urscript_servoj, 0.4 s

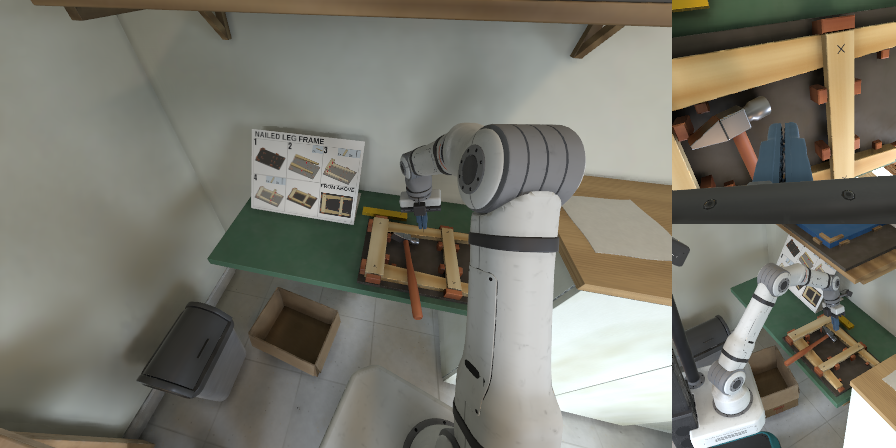R joints -28 37 91 -20 59 26, 594 205 933, 6 -30 -95, 22 -93 31, 2. Torso joints 477. Base. Head 29 47. Camera -7 189 1508, 60 33 -73, 49 -87 0
servoj([-0.4837, 0.6502, 1.5812, -0.3533, 1.0321, 0.4572])
rq_move(251)
set_torso([0.477])
set_base([0.000, 0.000, 0.0000])
set_head([0.5068, 0.8210])

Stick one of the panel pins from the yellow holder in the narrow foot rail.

servoj([-0.4785, 0.8229, 1.2319, -0.1088, 1.1244, 0.2600])
rq_move(255)
set_base([0.000, 0.000, -0.0002])
set_head([0.5092, 0.8209])
